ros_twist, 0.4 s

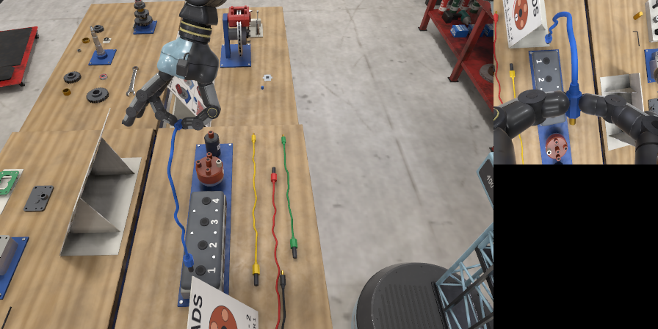R 915 -28 1404, 26 43 -87, 97 -10 23, 9, tips 0 -19 158, 30 94 177, 0 13 160, -30 94 177. Camera 721 516 1928, 6 -64 -77, -100 -6 -3

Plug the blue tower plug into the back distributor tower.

twist: {linear: {x: 0.006, y: -0.047, z: -0.050}, angular: {x: 0.06, y: -0.48, z: -0.32}}
gripper: {position: 0.000}
thumb: {thumb_x: 0.000, thumb_y: 0.000, thumb_z: 0.000}
index: {index_x: 0.000, index_y: 0.000, index_z: 0.000}
middle: {middle_x: 0.000, middle_y: 0.000, middle_z: 0.000}
ring: {ring_x: 0.000, ring_y: 0.000, ring_z: 0.000}
